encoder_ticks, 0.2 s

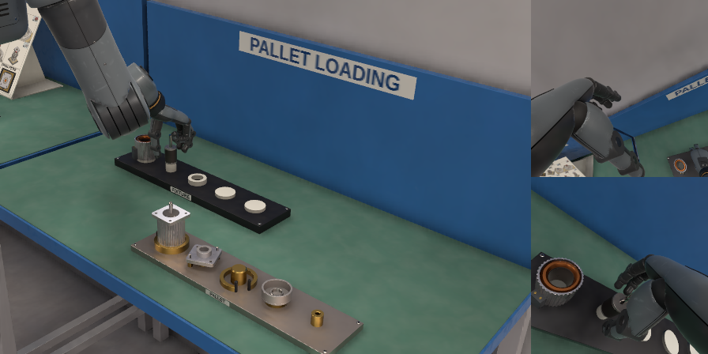R joints 14 17 -47 79 -15 -63 77, 548 -113 79, 0 1 -100, 94 -34 0, 54, tips 17 12 124, 27 82 125, 6 82 125, -13 40 67. L joints 110 41 -69 77 -101 88 -121, 577 -54 647, 0 0 -100, -100 0 0, 96, tips 17 13 122, 29 -106 123, 6 -107 125, -18 -107 121. Torso joints 892. Camera -696 -1005 769, 80 40 -45, 47 -88 5
2203,2240,1517,2945,1878,1328,2928,54,17,12,124,27,82,125,6,82,125,-13,40,67,3297,2515,1261,2919,903,3050,674,96,17,13,122,29,-106,123,6,-107,125,-18,-107,121,892

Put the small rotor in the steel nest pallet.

2204,2240,1517,2944,1878,1329,2928,42,17,20,124,26,74,125,6,74,125,-13,40,66,3297,2515,1261,2919,903,3050,674,96,17,13,122,29,-106,123,6,-107,125,-18,-107,121,892
